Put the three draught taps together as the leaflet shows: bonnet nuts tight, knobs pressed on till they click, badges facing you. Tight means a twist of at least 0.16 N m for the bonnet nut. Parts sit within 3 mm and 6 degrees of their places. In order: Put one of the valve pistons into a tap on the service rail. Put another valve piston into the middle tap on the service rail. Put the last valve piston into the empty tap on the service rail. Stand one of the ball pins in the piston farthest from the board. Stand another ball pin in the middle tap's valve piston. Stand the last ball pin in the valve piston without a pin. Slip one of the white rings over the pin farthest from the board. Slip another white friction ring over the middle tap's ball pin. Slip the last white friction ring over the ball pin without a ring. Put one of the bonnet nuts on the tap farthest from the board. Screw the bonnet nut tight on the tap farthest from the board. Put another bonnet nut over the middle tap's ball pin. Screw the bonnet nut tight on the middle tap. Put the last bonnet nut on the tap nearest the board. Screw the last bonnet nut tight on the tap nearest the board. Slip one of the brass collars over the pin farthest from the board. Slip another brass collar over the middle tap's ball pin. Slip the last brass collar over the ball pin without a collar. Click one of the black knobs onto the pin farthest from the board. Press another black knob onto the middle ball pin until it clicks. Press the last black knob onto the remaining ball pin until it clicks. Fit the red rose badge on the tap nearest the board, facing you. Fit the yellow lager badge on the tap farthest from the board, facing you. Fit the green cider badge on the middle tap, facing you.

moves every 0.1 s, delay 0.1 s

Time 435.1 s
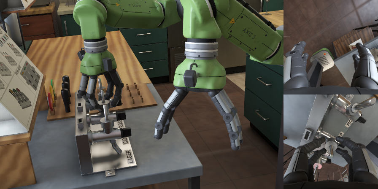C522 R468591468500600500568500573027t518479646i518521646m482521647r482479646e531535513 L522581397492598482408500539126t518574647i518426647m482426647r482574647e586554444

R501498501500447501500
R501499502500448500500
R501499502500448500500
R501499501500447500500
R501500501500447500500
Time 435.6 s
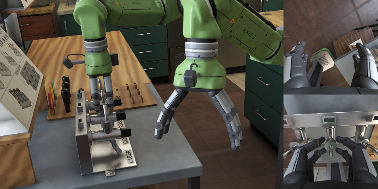C522 R468591468500600500465500594027t518479646i518521646m482521647r482479646e531531513 L522581397492598482408500539126t518574647i518426647m482426647r482574647e586554444

R501499501500447500500t500504500i500496500m500495500r500505500
R501499502500447500500
R501499502499460500500t500504500i500496500m500495500r500505500
R501499502499481500500t500504500i500496500m500495500r500505500
R501499501t500504500i500496500
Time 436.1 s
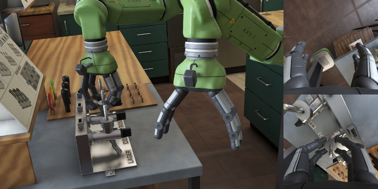C522 R468591468500600500406500534018t518483646i518517646m482516647r482484646e531528513 L522581397492598482408500539126t518574647i518426647m482426647r482574647e586554444

Rt500503499i500495498m500494498r500505498
Rt500514494i500479491m500479490r500521490
R501499501500512500500t500522489i500469483m500469482r500531482
R501498501500533500500t500519490i500472485m500472484r500529484e499499499 Le499501499
R501498501500547501500t500515493i500478489m500477488r500524488
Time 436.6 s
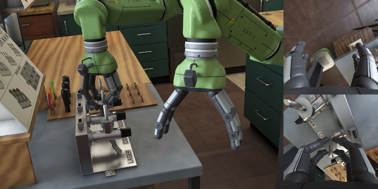C522 R468591468500600500411500545006t519489645i518511645m482510645r482490645e531528513 L522581397492598482408500539126t518574647i518426647m482426647r482574647e586555444

R501498501500552501500t499512495i500482491m500481491r500520491
R501498501500553500500t499512494i500480490m500480490r500521490
R501498501500553500500t499513493m500479489r500522488
R501498501500552500500
R501498501500552500500t499512494i500481491m500480490r500520490
